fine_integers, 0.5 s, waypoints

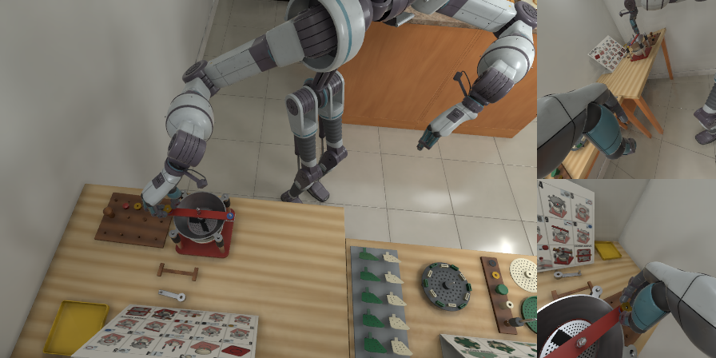R 43 -809 186, 0 -1 -100, -21 -98 0, 15, tips 20 40 153, 34 76 154, 8 75 153. L 414 24 226, -2 -2 -100, 2 100 -2, 23, tips 21 -28 153, 22 -88 154, 9 -54 93. Base. Camera 552 -855 1113, -36 34 -87, 64 77 3
4320,-80902,18628,31191,-3259,77,1493,2035,4005,15259,3379,7570,15405,818,7506,15313,41388,2363,22553,-319,-31177,284,2310,2146,-2786,15302,2215,-8846,15424,860,-5428,9291,0,0,0

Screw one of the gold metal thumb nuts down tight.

4298,-80980,18600,29945,9533,-19,2084,2052,3686,15277,3390,7996,15426,799,7951,15323,41410,2339,22548,-319,-31176,280,2325,2126,-2759,15305,2182,-8853,15418,853,-5422,9262,2,-3,0
